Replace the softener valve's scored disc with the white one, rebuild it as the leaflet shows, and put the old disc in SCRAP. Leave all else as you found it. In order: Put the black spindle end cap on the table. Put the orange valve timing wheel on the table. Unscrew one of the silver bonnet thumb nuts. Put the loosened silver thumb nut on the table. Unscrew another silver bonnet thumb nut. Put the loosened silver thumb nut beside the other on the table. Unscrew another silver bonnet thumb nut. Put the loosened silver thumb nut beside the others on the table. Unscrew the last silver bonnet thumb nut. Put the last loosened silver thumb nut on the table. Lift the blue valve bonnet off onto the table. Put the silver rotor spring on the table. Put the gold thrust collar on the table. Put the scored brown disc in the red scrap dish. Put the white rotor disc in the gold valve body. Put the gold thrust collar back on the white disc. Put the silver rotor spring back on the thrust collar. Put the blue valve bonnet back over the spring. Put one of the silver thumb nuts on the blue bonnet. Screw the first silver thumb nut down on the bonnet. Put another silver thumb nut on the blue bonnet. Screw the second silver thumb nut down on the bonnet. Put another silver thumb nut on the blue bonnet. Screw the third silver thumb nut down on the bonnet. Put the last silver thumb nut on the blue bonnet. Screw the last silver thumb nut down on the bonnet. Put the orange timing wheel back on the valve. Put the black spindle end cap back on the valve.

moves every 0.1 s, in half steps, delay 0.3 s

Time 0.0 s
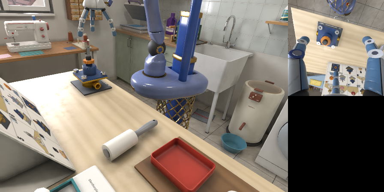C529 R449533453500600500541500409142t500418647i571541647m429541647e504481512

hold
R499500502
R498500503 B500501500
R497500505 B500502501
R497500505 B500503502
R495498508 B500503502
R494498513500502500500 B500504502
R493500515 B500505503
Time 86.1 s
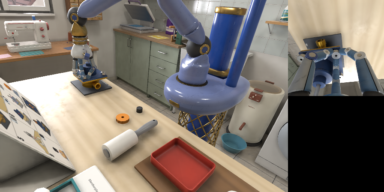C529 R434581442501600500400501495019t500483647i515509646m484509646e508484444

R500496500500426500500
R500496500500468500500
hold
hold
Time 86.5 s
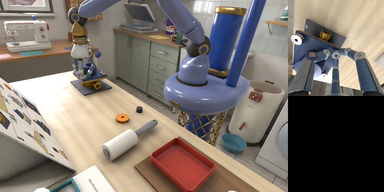C529 R434581442500600500429500430019t500483647i515509646m484508646e507483449

hold
Rt500507497i493495496m509496496
Rt500501500i499499500m502499500
Rt500499500i501500500m499500500
Rt500499500i501501500m499501500
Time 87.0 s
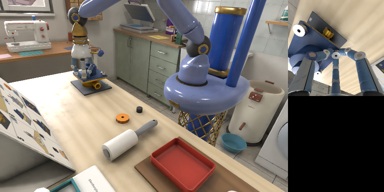C529 R434581442500600500434500425019t500483647i515509646m484509646e508483449

Rt500498499i501501499m499501499
R500498500t500498499i502502499m498502499
Rt500495499i504503500m497502499
R500500500t500496500i503502501m497502500
Rm499501501
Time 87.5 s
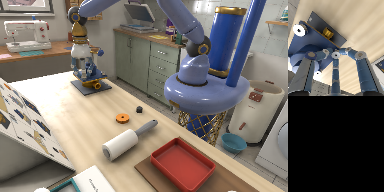C529 R434581442500600500434500425024t500480647i517510646m482510646e508483449

hold
R500500500500518500500
R500500500500560500500
R500502500500596500500
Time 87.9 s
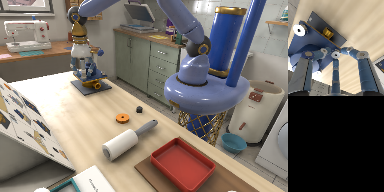C529 R434581441500600500434500425031t500476646i520512646m479511647e508483449

R500502500500610500500
R500502500500596500500
R500500500500552500500
hold
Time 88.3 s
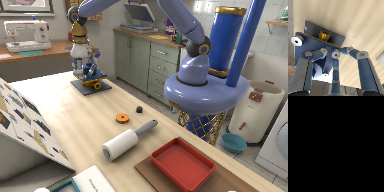C529 R434581442500600500406500466031t500476646i520512647m479511647e508483445

hold
R500500500500500500500t500501500i499499500m502499500
Rt500505500i496497500m505497500
hold
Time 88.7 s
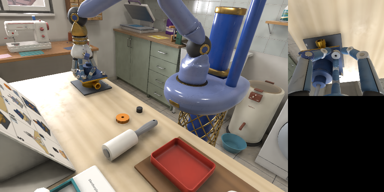C529 R434581442500600500400500499031t500476646i520512647m479511647e508484443

Rt500505500i496497500m505497500
Rt500505500i495498500m501500499
Rt500499500i495498500m501500499
Rt500503498i495497497m507496497
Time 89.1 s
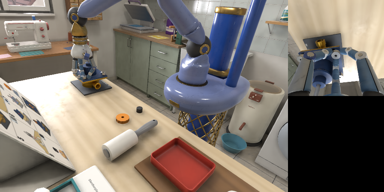C529 R434581442500600500400500499023t500481647i517509647m483509647e508484443

Rt500507497i492495495m512493495
R502500501500496500500t500509496i491494494m512493494
R502498501500462500500m511494495
R500496500500420500500t500507497
R500496500500394500500t500507497
R500496500500390500500t500509496i489493494m513493493
